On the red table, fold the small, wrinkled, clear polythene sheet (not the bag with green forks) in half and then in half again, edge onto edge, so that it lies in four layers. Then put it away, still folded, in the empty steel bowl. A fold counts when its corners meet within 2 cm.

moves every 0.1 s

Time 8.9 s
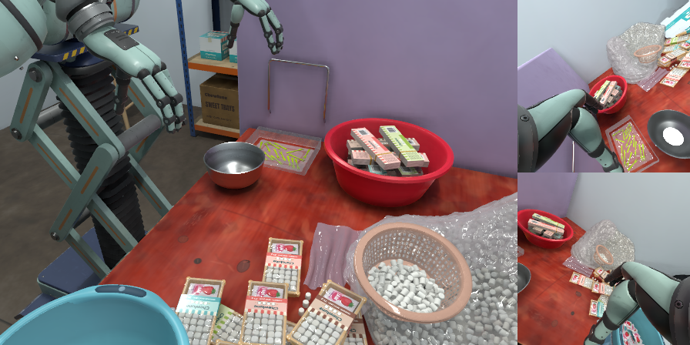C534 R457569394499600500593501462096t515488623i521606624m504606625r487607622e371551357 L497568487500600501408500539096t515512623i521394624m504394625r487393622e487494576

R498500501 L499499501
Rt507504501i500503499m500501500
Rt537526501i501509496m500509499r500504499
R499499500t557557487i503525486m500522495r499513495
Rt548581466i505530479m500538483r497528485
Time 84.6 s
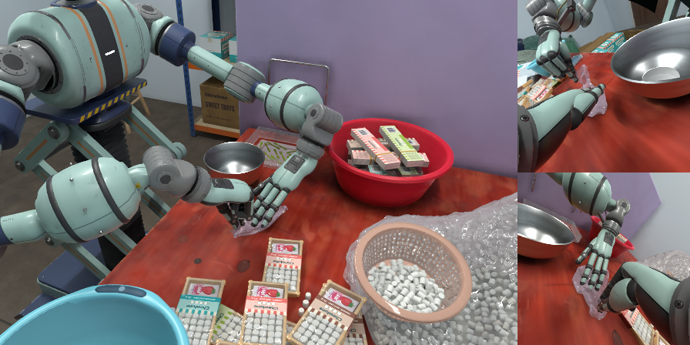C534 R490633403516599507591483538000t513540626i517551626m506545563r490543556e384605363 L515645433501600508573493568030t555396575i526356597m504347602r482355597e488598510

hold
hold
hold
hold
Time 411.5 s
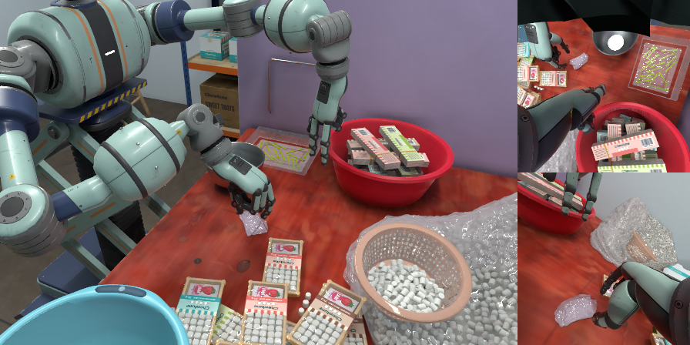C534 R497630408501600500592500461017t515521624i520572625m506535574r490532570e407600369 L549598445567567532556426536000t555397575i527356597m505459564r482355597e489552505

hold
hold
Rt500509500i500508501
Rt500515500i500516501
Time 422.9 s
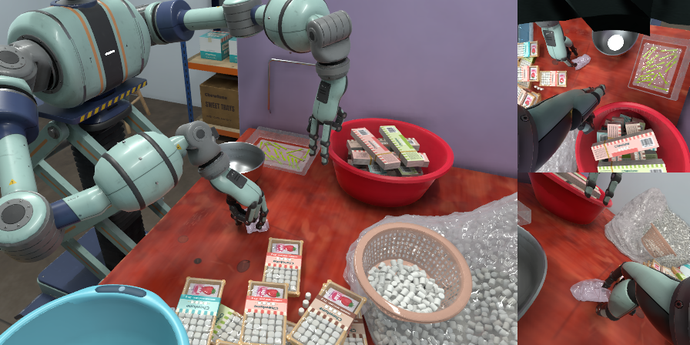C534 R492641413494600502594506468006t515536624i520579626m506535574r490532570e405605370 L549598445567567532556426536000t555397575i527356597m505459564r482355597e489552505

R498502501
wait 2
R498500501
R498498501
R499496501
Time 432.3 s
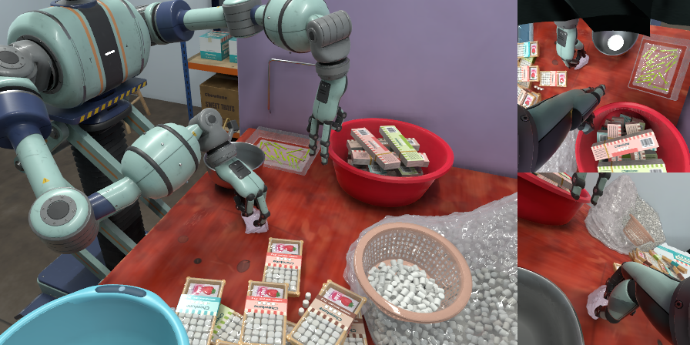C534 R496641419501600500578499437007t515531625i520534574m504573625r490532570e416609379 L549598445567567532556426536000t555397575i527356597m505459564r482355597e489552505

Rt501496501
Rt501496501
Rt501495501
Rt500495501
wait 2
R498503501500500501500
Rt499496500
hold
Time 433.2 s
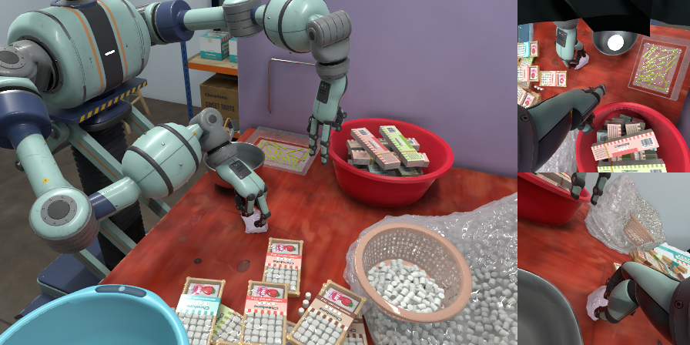C534 R496641419500600500578500437009t515530625i520534574m504574625r490532570e416609379 L549598445567567532556426536000t555397575i527356597m505459564r482355597e489552505

hold
R498503501501499501500t499498500
R498504501t500499500
Rt501500500
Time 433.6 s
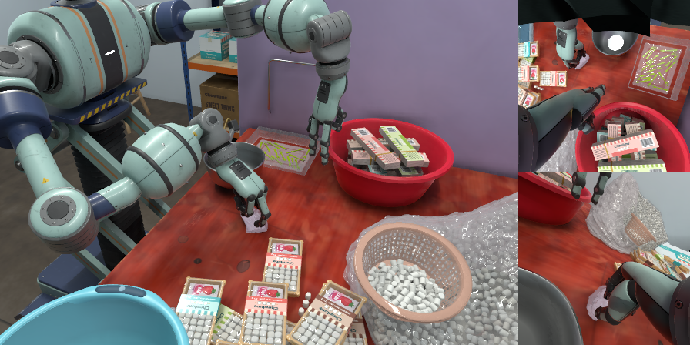C534 R496641420500600501578501438009t514530624i520534574m504574625r490532570e416609379 L549598445567567532556426536000t555397575i527356597m505459564r482355597e489552505

R499504500t501501500
Rt502501500e503498501
R499504500500500501500t502502501
Rt503503501
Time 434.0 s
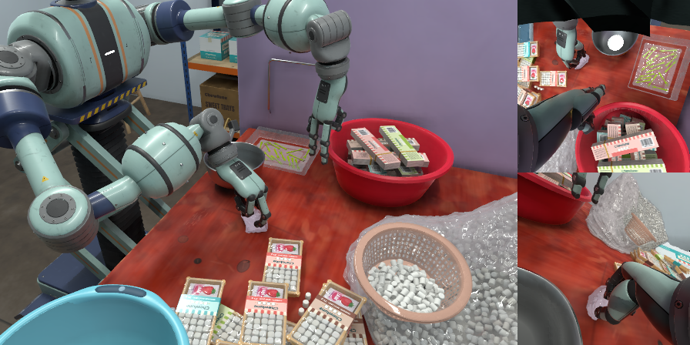C534 R496641419499600501578501438008t515531625i520534574m504574625r490532570e416608378 L549598445567567532556426536000t555397575i527356597m505459564r482355597e489552505

R499505500t503504500
Rt502502500
Rt502501500
Rt501498500
Rt500497500
Rt500496500m500508500
Rt499496500m500513501
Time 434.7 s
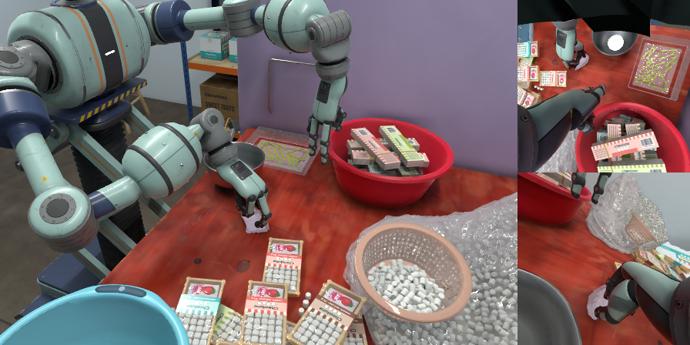C534 R496641419499600501578502438010t515531624i520534574m504577625r490532570e416608378 L549598445567567532556426536000t555397575i527356597m505459564r482355597e489552505

Rm500513501
Rm500511501
Rt500498501
Rt501501501
Rt501502500
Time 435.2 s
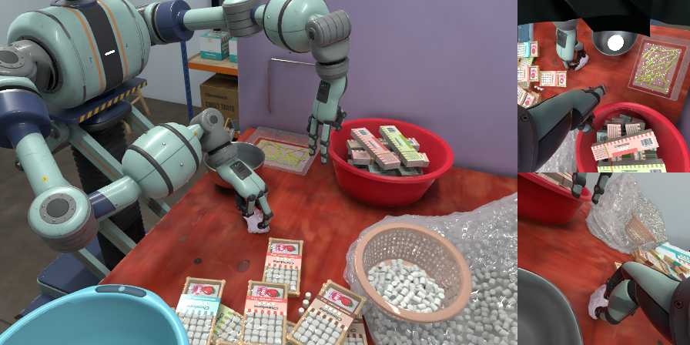C534 R496641419499600501578501438012t515532624i520534574m504584625r490532570e416608378 L549598445567567532556426536000t555397575i527356597m505459564r482355597e489552505

Rt502502500
Rt501499501
Rt501498501
Rt501496501
Rt500493501
Rt500490501
Rt499488501
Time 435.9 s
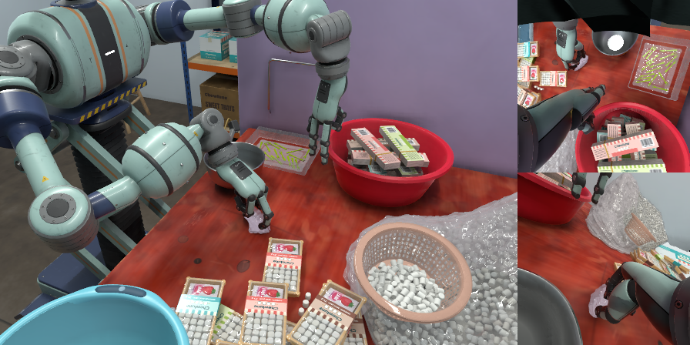C534 R496641419499600501578501438012t515533624i520534574m504585625r490532570e416608378 L549598445567567532556426536000t555397575i527356597m505459564r482355597e489552505

R498503501t499488501
R498501501t500491501
R498498501t500497501
R499496500t501502501
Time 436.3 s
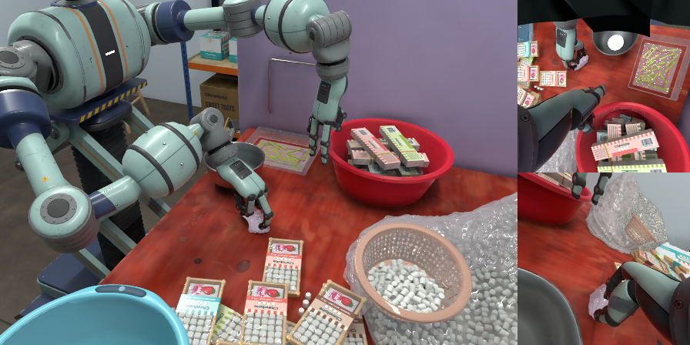C534 R496641419499600501578501438019t515526625i520534574m504587625r490532570e416608378 L549598445567567532556426536000t555397575i527356597m505459564r482355597e489552505

R499492500t500504500
R499488500t500504500
R499486500
R498486499t500502500
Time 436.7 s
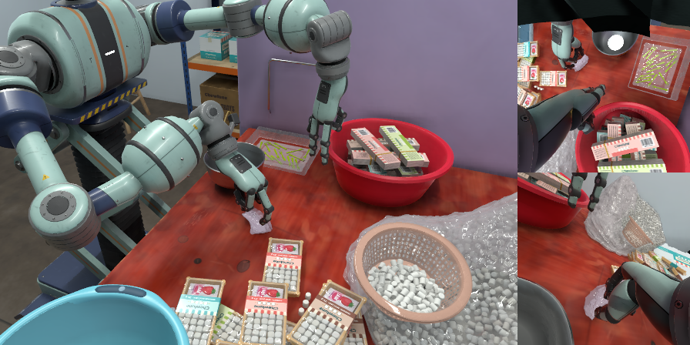C534 R496636419499600501578502438016t515531625i520534574m504589626r490532570e417606378 L549598445567567532556426536000t555397575i527356597m505459564r482355597e489552505

R496488493500497500500
R494491486500494500500
R492493481500494499500
R491494481500494499500
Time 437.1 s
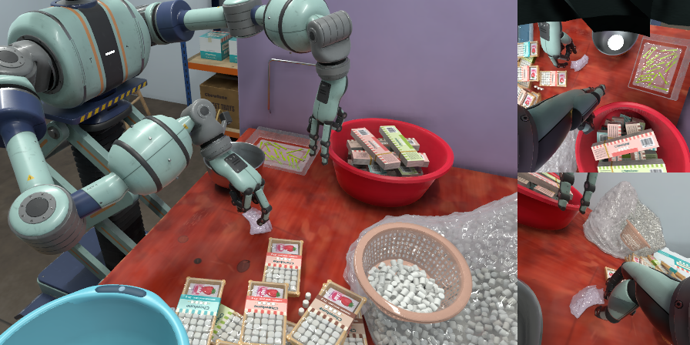C534 R494633413499600501583501444015t515532625i520534574m504589626r490532570e412604374 L549598445567567532556426536000t555397575i527356597m505459564r482355597e489552505

R494496489
hold
R500499501499499500500
hold
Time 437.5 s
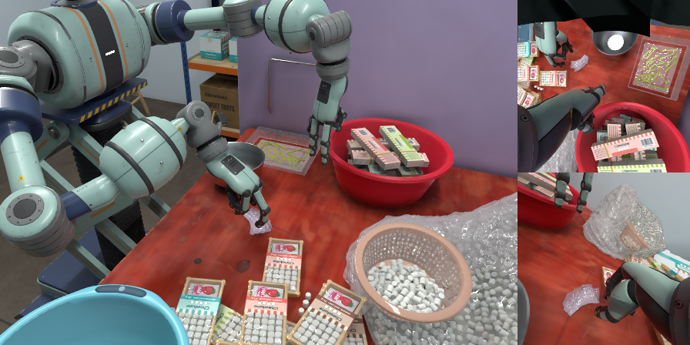C534 R493632411499600500584500446015t515532625i520534574m504589626r490532570e409603371 L549598445567567532556426536000t555397575i527356597m505459564r482355597e489552505

R499499500500500500500
Rt500495500i500499505m500493500
Ri500500506m499489501
Ri501504510m499488500
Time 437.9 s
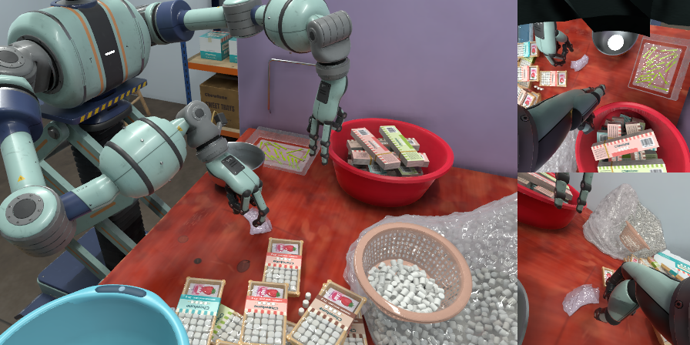C534 R493632411499600500584501446015t515528625i520533578m504583626r490532570e409603371 L549598445567567532556426536000t555397575i527356597m505459564r482355597e489552505

Ri501505510m500484496
Ri501505510m501485496
Ri500504508m501485495
Ri500503507m501486493
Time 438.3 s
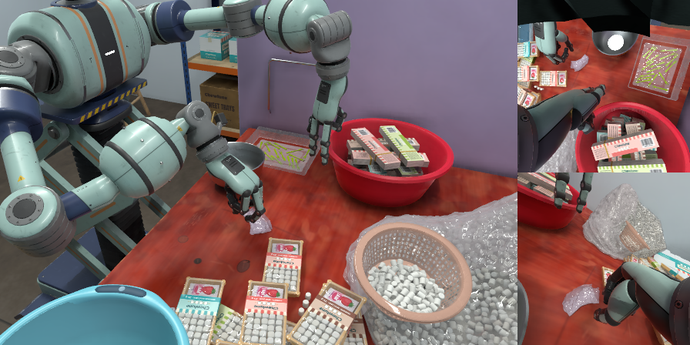C534 R493632411499600500584501446009t515527625i521540592m505561621r490532570e409603371 L549598445567567532556426536000t555397575i527356597m505459564r482355597e489552505

Ri500502506m500486493
Ri500501505m500487492
Ri500501505m500488491
Ri500501505m501489490
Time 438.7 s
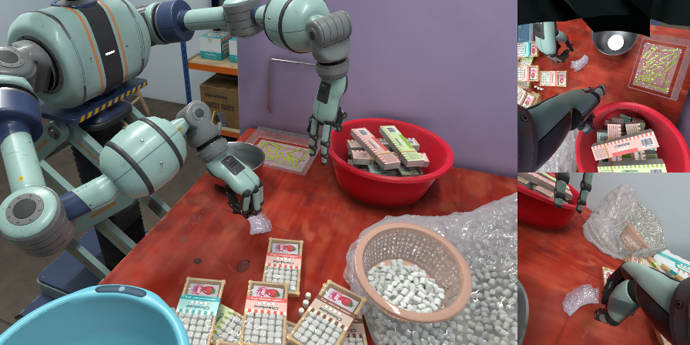C534 R493632411499600500584501446002t515527625i521541599m505546611r490532570e409603371 L549598445567567532556426536000t555397575i527356597m505459564r482355597e489552505

Ri500501505m500490490
Ri500502505m500491489
R499499501500501500500i500502505m500492489
R501499501501504501500i500502504m500493489
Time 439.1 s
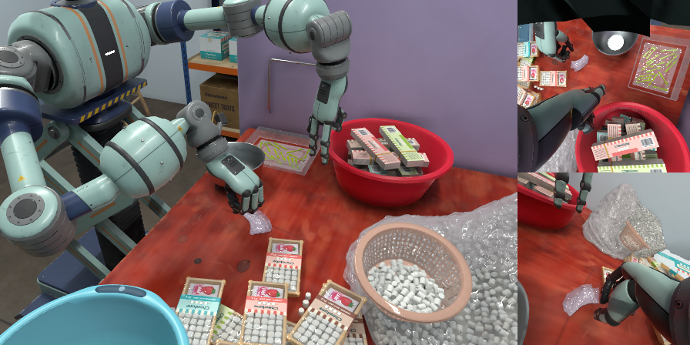C534 R493632411499600501583501445000t515527625i521544606m505532595r490532570e410603371 L549598445567567532556426536000t555397575i527356597m505459564r482355597e489552505

R503499501501507501500i500502504m501496491
R504499500502509501500i500502504m500499493
R503499500502510502500i500502504m500500494
R503499500502510502500i500503504m500501495
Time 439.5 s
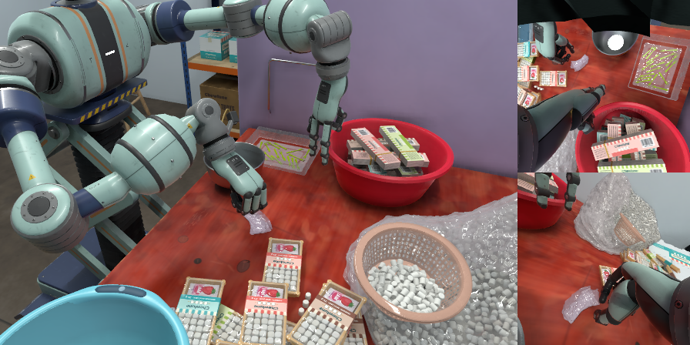C534 R495632411497600504575505434000t515527625i521547612m505530586r490532570e413604374 L549598445567567532556426536000t555397575i527356597m505459564r482355597e489552505

R504498500502510501500i500503504m500501495
R504499500502510502500i500503504m500501495e513499509
R504499500502509502500i500503504m500502495e513498509
R504499500501509502500i500503503m500502496e513499509
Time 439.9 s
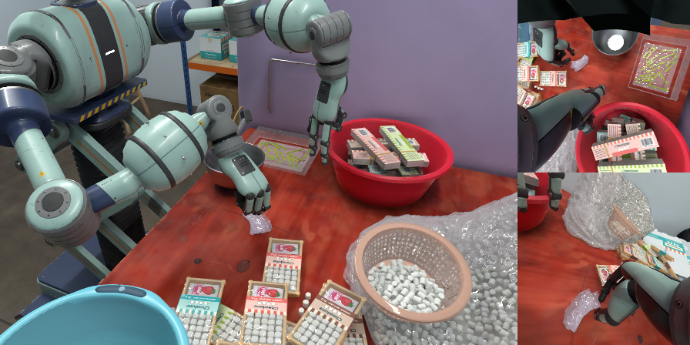C534 R497632411495600507566508426000t515527625i521550617m505532580r490532570e418603377 L549598445567567532556426536000t555397575i527356597m505459564r482355597e489552505

R503499500501510502500i500504503m500502496e513499509
R503499501502510501500i500504503m500502496e512495507
R504498500502510501500i500503503e512490505
R504498500502509502500i500503503e512488504
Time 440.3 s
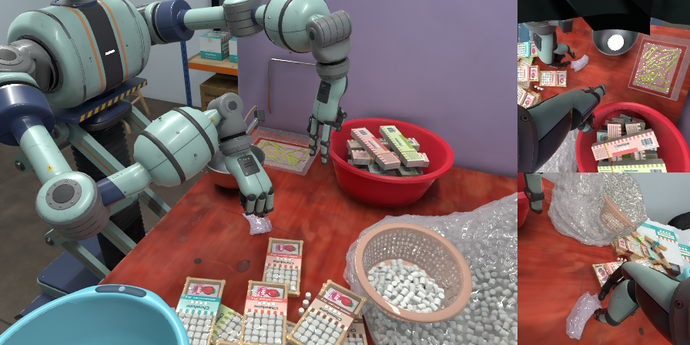C534 R499632410494599510554512417003t515527625i521555621m505535575r490532570e422601379 L549598445567567532556426536000t555397575i527356597m505459564r482355597e489552505

R503498500502509502500i500503503e512487504
R502499500i500504503
R500499500500502500500i500505503
hold
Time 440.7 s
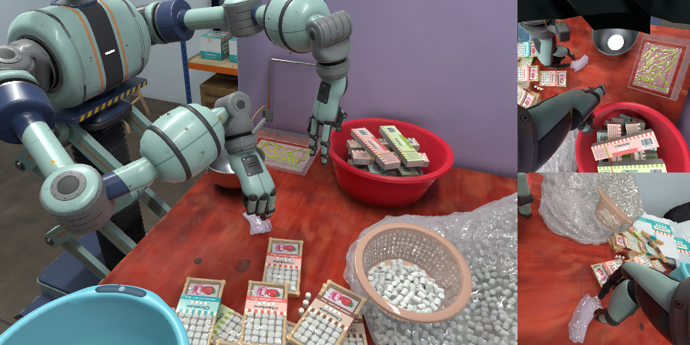C534 R500632410493599512547514413006t515527625i521561625m505535574r490532570e424598379 L549598445567567532556426536000t555397575i527356597m505459564r482355597e489552505

hold
Rt500510500
hold
hold
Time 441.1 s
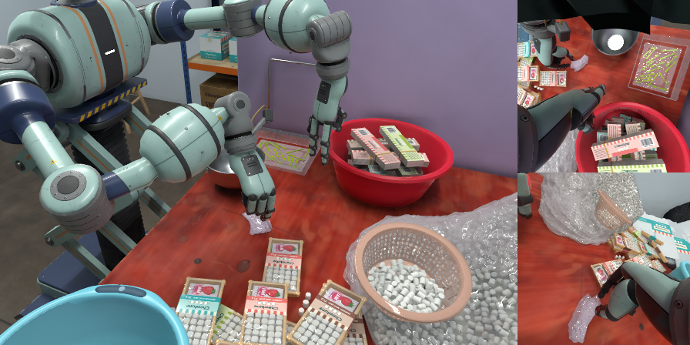C534 R500632410493599512547514413000t515535625i521562626m505535574r490532570e424598379 L549598445567567532556426536000t555397575i527356597m505459564r482355597e489552505

hold
hold
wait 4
R500503501e504498502
R501507501e503497501
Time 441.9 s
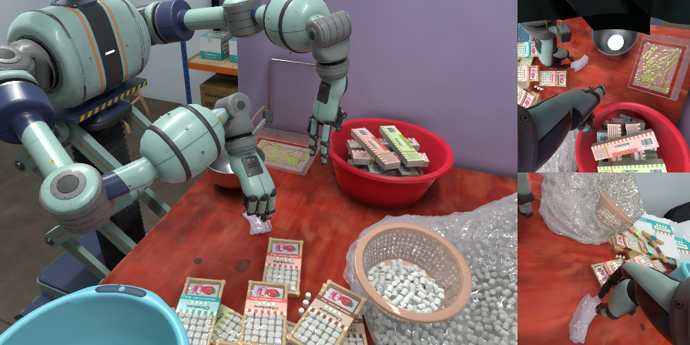C534 R500633410493599512547514413000t515536625i521562626m505535574r490532570e424597379 L549598445567567532556426536000t555397575i527356597m505459564r482355597e489552505

R501508500e503497501
R501507500e503498502
R500507500e503501503
R500505501e503503504
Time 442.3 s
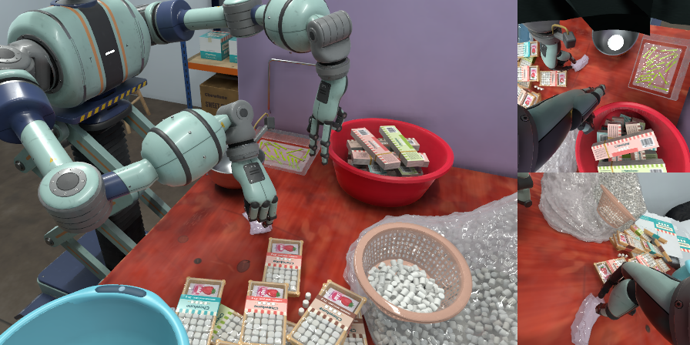C534 R501637410493599512547514413000t515536625i521562626m505535574r490532570e424596378 L549598445567567532556426536000t555397575i527356597m505459564r482355597e489552505

R500505501e504504505
R501504501e504502504
R500504501
R500503501499500499500
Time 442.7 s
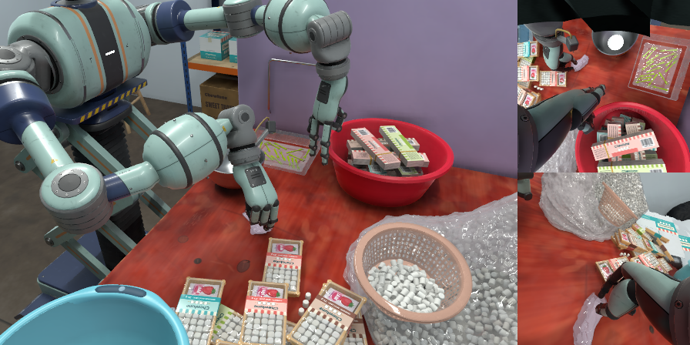C534 R502639410493599512547514413000t515536625i521562626m505535574r490532570e424597379 L549598445567567532556426536000t555397575i527356597m505459564r482355597e489552505

R499503502497500498500
R499503502497500498500
R499503502497500498500
R499502501497500499500
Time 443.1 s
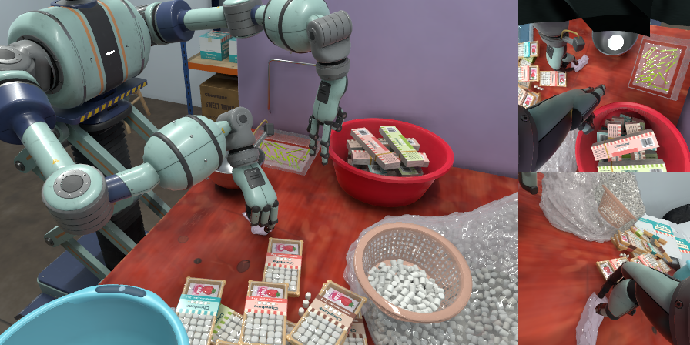C534 R502640411496600508547509412000t515536625i521562626m505535574r490532570e424598379 L549598445567567532556426536000t555397575i527356597m505459564r482355597e489552505

R498502501497500499500
R499501501498500498500
R498501501498500498500
R498501501498500499500
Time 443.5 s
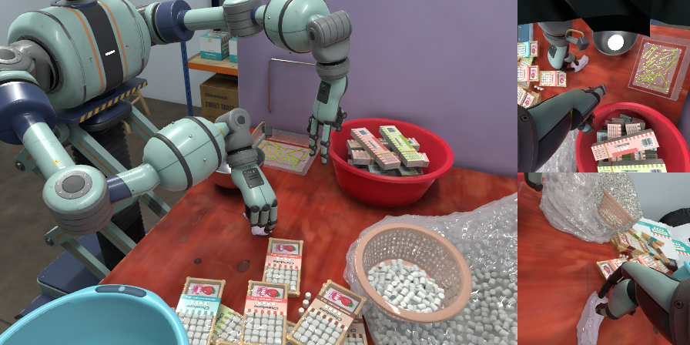C534 R502641411498600505547505412000t515536625i521562626m505535574r490532570e424598379 L549598445567567532556426536000t555397575i527356597m505459564r482355597e489552505

hold
R499500501
hold
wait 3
R499501501498500499500
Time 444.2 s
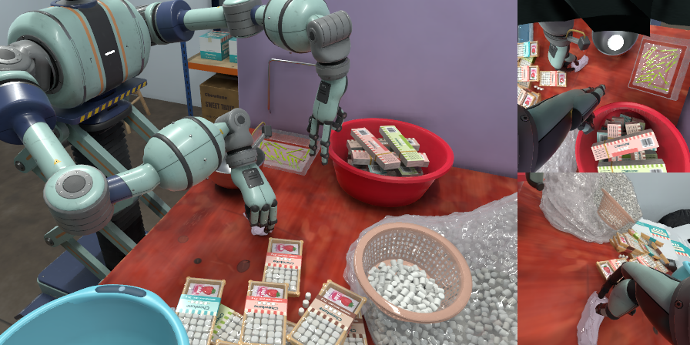C534 R502641411498600503547504412000t515536625i521562626m505535574r490532570e424598380 L549598445567567532556426536000t555397575i527356597m505459564r482355597e489552505

R499501501497500498500
R498501501498500499500
hold
hold
Ri500494500
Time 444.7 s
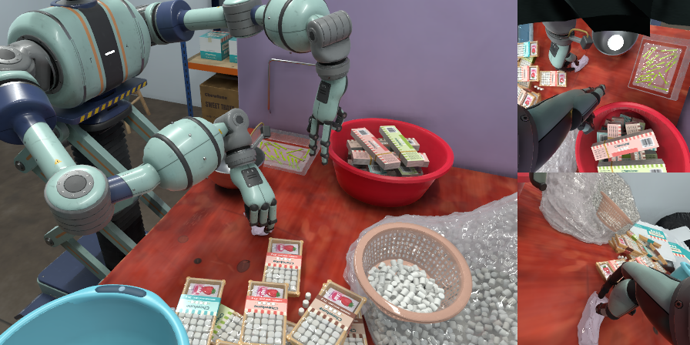C534 R502641411500600501547501412000t515537625i521562626m505535574r490532570e424599380 L549598445567567532556426536000t555397575i527356597m505459564r482355597e489552505

Ri500485494
Ri500486495
Ri499491496
Ri499496498
Ri500496498
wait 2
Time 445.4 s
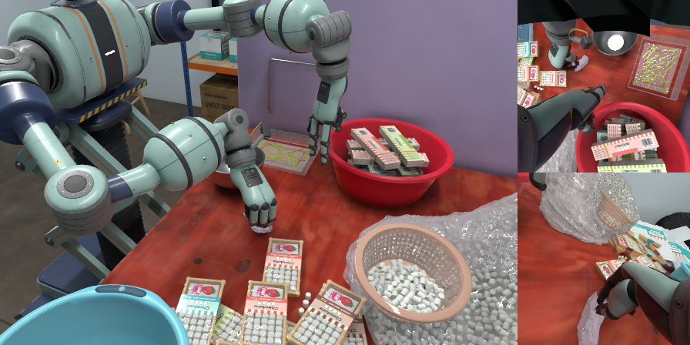C534 R502641411500600501547501412000t515536625i521548621m505535574r490532570e424599380 L549598445567567532556426536000t555397575i527356597m505459564r482355597e489552505

hold
R499501500503500502500
R499502499507500504500
R500502499509500505500
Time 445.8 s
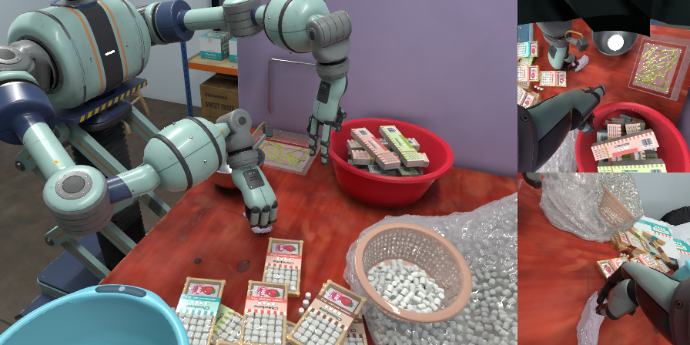C534 R502641411496600507547508412000t514536625i521548621m505535574r490532570e424599380 L549598445567567532556426536000t555397575i527356597m505459564r482355597e489552505

R500502499510500505500
R500502499510500505500
R499501498509500505500
R499501498509500505500
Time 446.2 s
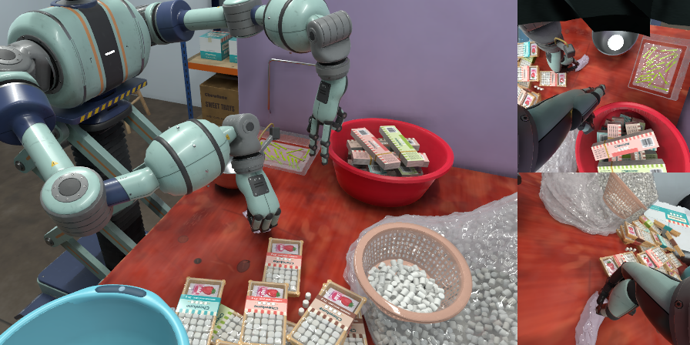C534 R502642411489597520546522414000t514536625i521547621m505535574r490532570e424599379 L549598445567567532556426536000t555397575i527356597m505459564r482355597e489552505

R500501499508500504500
R500500499505500502500
R499500500
hold
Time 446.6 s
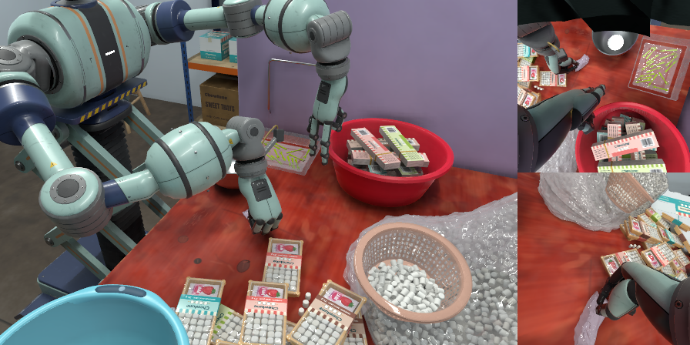C534 R502642410485595527545531416000t514535625i521546620m505535574r490532570e423599379 L549598445567567532556426536000t555397575i527356597m505459564r482355597e489552505

R499499501500500500500
hold
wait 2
R498500501
hold
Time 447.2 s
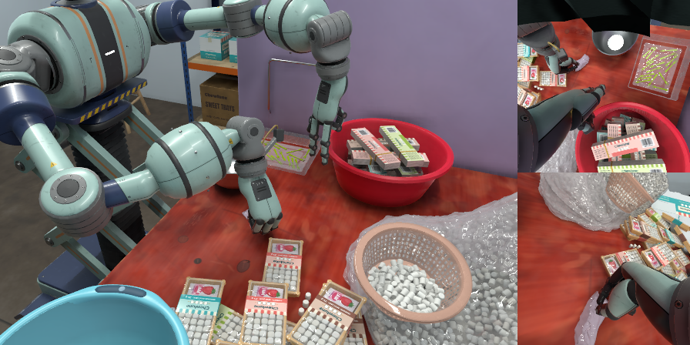C534 R502642410485595527545531416000t514535625i521546620m505535574r490532570e423599379 L549598445567567532556426536000t555397575i527356597m505459564r482355597e489552505

R499501500
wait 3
R499499501
R498498501
R499496501
R499494500
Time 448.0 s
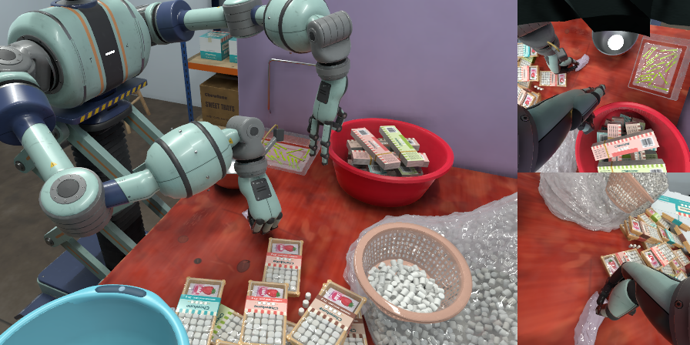C534 R502642410485595527545531416000t514535625i521546620m505535574r490532570e423599379 L549598445567567532556426536000t555397575i527356597m505459564r482355597e489552505

R499492500
R498492500
R499494501
R499497501
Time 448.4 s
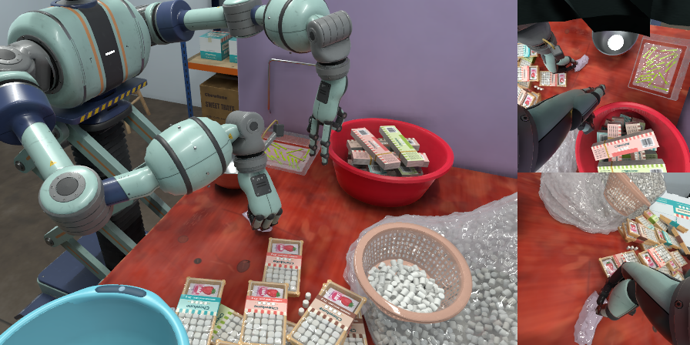C534 R502639410485595527545531416000t514535625i521546620m505535574r490532570e424598379 L549598445567567532556426536000t555397575i527356597m505459564r482355597e489552505

hold
hold
R499495500
R498490500
R498488501499498499500
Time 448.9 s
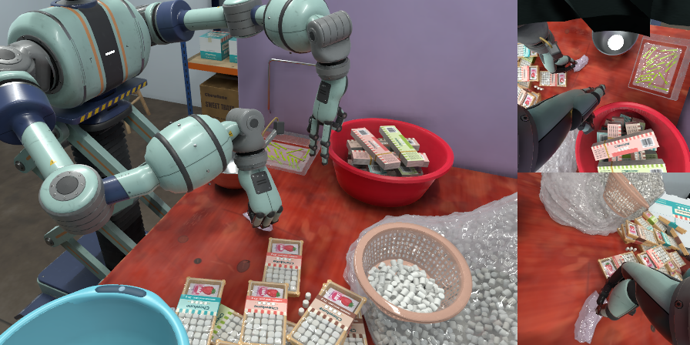C534 R502638410485595527545531416000t514535625i521546620m505535574r490532570e424597379 L549598445567567532556426536000t555397575i527356597m505459564r482355597e489552505

R497490501497495498500e502493499
R495492500495492496500
R494493500494489495500
R494494500493488494500
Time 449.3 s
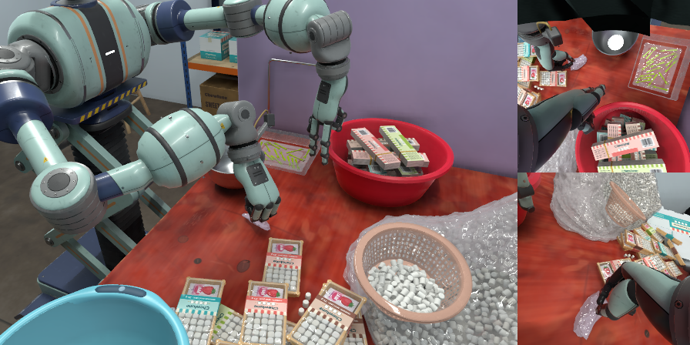C534 R501634410487597521553525419000t514535625i521546620m505535574r490532570e422595376 L549598445567567532556426536000t555397575i527356597m505459564r482355597e489552505

R494495501493487494500
R493495501493487494500
R493495500492488493500
R493495500492488493500
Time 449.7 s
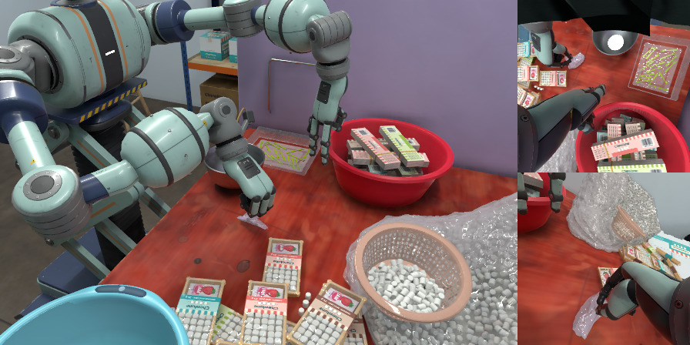C534 R499632409495600507571508430000t514535625i521546620m505535574r490532570e417594372 L549598445567567532556426536000t555397575i527356597m505459564r482355597e489552505

R493495501493488494500
R495497500496492497500
hold
hold
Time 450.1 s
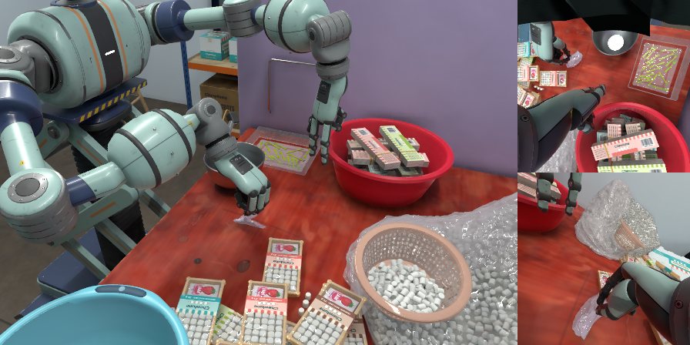C534 R497631409500600500579500439000t514535625i521546620m505535574r490532570e413593370 L549598445567567532556426536000t555397575i527356597m505459564r482355597e489552505

hold
R501504503503502503500
R503509505505504505500
R504511505506505507500
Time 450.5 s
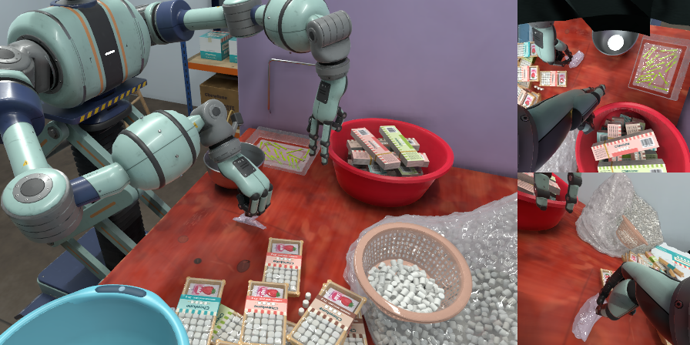C534 R498633410496600504577506437000t514535625i521546620m505535574r490532570e415594371 L549598445567567532556426536000t555397575i527356597m505459564r482355597e489552505

R504511504506505507500
R503510504505504505500
R502509504503502504500
R501507503501501502500
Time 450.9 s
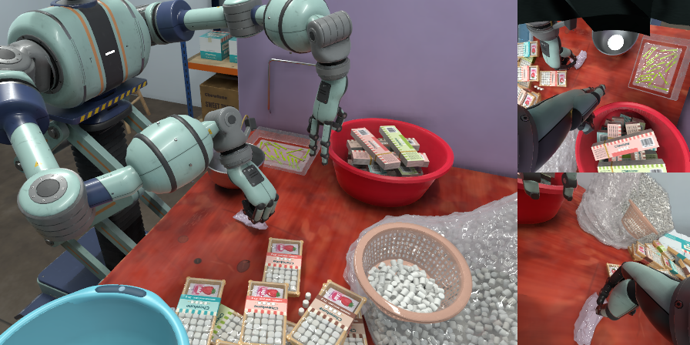C534 R499638412489599511573516433000t514535625i521546620m505535574r490532570e419596374 L549598445567567532556426536000t555397575i527356597m505459564r482355597e489552505

R500506502
R499505502
R499504501
R499503501e504500503
